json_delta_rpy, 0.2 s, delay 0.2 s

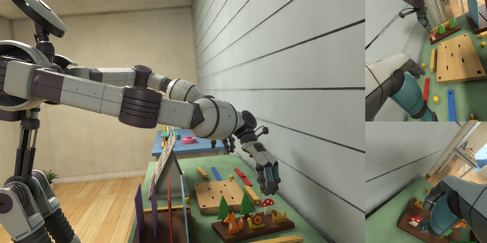R 871 -232 878, 0 0 -100, 23 -97 0, 30, tips 21 33 153, 30 83 155, 6 83 154. L 797 256 934, 0 0 -100, -43 90 0, 119, tips 21 14 152, 30 -130 154, 6 -130 154. Base. Camera 555 -1224 1252, 4 99 -11, 100 -5 -9

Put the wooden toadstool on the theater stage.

{"right": {"position": {"x": -0.1, "y": 0.1, "z": -1.1}, "grip": 0.26}}
